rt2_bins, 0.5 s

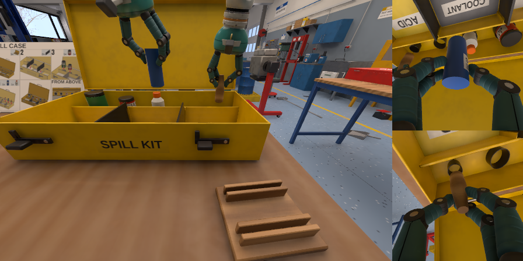R 659 -88 989, 27 6 -96, 17 98 11, 4, tips 0 -12 145, 12 18 146, -12 1 145. L 595 116 1061, 40 -12 -91, 29 96 0, 30, tips 0 23 145, 12 -24 146, -12 -24 146. Base. Head 0 30. Camera 199 0 1066, 87 0 -50, 0 -100 0

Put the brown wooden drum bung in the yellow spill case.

0 129 129 119 128 128 128 255 128 128 128 128 128 128 128 128 128 128 128 128 128 128 128 225 128 128 128 128 128 128 128 128 128 128 128 128 128 128
